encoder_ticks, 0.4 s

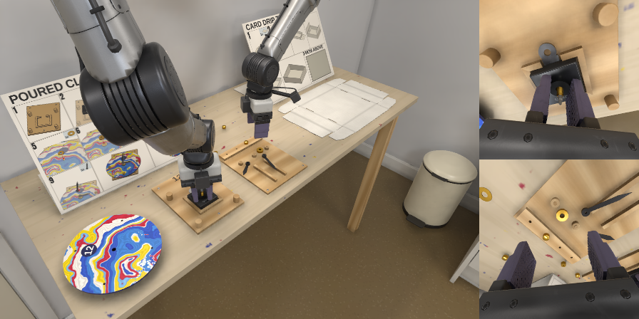R joints -15 45 -74 96 -4 -49 35, 5 -258 94, 0 0 -100, -73 68 0, 69. L joints -25 1 -48 68 -22 -52 17, 4 2 36, -1 -1 -100, -68 -73 1, 23. Torso joints 742. Base. Camera -399 448 624, 43 -65 -63, -83 -56 1
1877,2564,1210,3144,2000,1487,2441,69,1762,2060,1496,2819,1795,1457,2244,23,742,0,0,2048

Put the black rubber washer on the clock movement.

1878,2564,1210,3144,2000,1487,2441,69,1760,2063,1495,2826,1784,1456,2245,0,742,0,0,2048
